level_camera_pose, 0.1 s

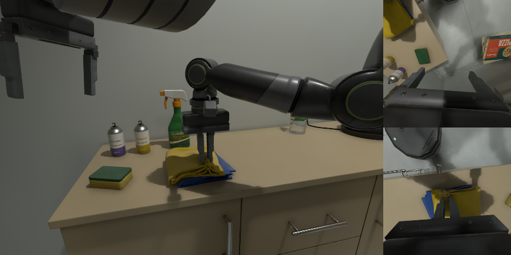R 28 215 447, 1 100 0, -99 1 -16, 10. L -226 20 324, -15 99 -4, -37 -9 -92, 110. Camera 286, -1 29 96, 100 4 0
R507554362501600500401501484010 L444505331485599496463491408110

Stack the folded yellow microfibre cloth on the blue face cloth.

R507554362506600502402506484009
